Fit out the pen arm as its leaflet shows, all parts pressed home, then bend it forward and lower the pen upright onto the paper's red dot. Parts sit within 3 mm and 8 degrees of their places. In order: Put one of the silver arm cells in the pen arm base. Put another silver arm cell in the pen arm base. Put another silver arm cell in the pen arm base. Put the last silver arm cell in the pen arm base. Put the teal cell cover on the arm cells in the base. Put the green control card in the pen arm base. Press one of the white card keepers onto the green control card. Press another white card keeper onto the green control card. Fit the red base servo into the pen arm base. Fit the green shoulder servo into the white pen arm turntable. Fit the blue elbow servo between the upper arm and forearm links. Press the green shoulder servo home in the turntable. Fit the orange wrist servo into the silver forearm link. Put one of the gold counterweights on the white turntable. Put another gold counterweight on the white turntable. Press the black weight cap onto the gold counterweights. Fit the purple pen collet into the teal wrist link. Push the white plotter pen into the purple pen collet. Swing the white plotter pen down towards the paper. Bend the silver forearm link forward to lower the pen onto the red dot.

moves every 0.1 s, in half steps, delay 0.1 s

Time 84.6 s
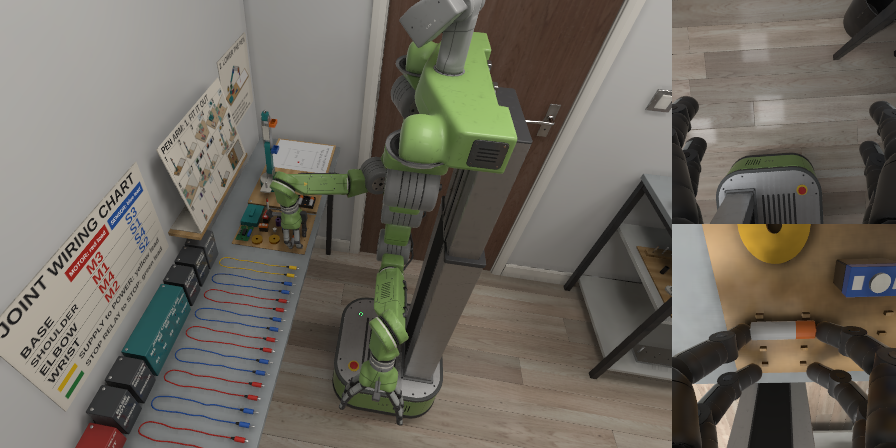C545 R475763498513599498516500599047t518469647i518532647m482527646r482473646e542702516 L533761351492594466403500524126t518574647i518426647m482426647r482574647e550713447

R502490500
hold
hold
R502498500
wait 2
R506498501
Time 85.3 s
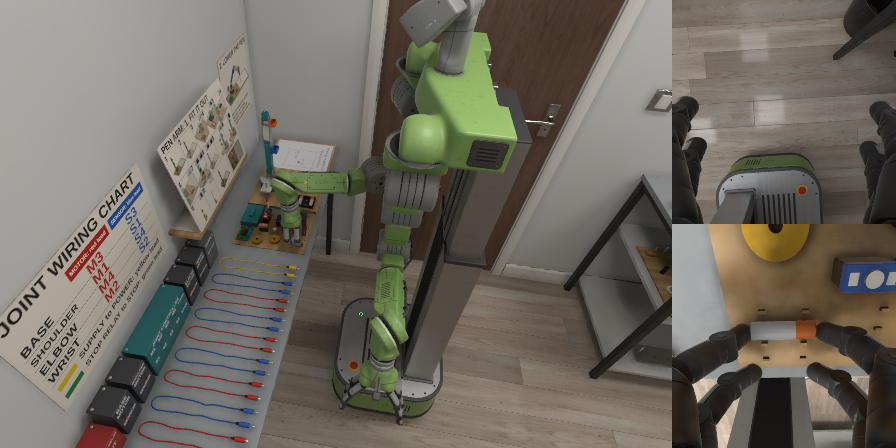C545 R475762498514599498516500599047t518469647i518532647m482527646r482473646e542702516 L533761351492594466403500524126t518574647i518426647m482426647r482574647e550713447

R510498499
R512498499
R512500499
R508504499
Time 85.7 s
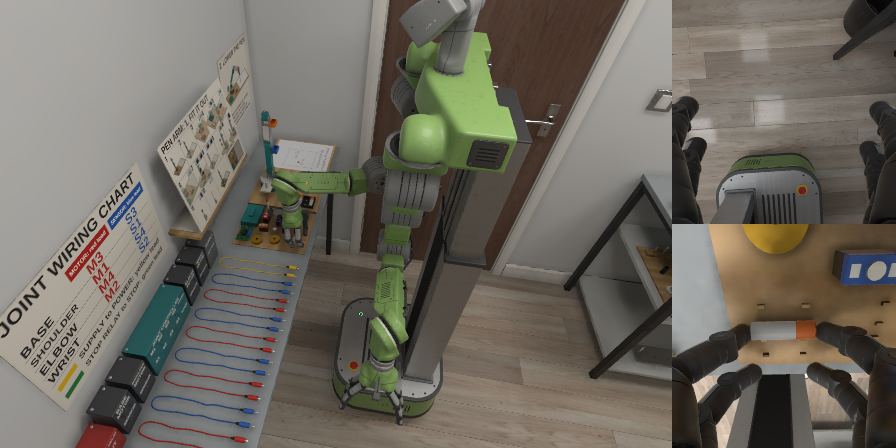C545 R476762498513599498516500599047t518469647i518532647m482527646r482473646e543702517 L533761351492594466403500524126t518574647i518426647m482426647r482574647e550713447

R504508500
R500510500
R500510500
R502506500
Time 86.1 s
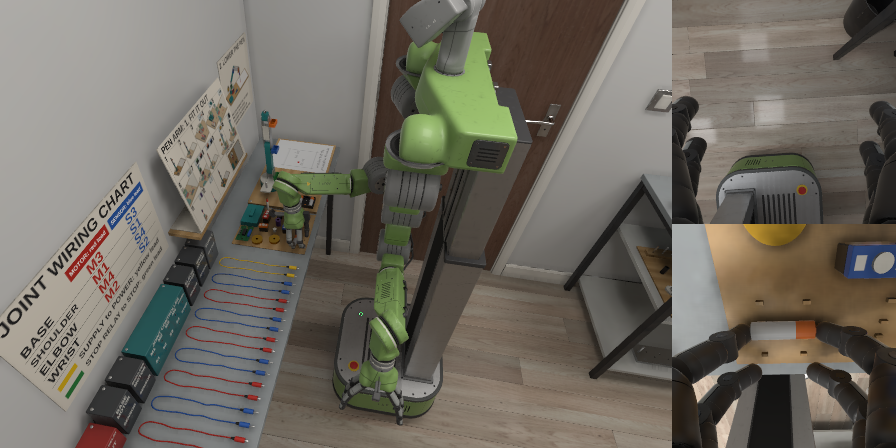C545 R477763498513599498516500599047t518469647i518532647m482527646r482473646e544702517 L533761351492594466403500524126t518574647i518426647m482426647r482574647e550713447

hold
hold
R502496502i500494499m500499500r500501500
R500490502
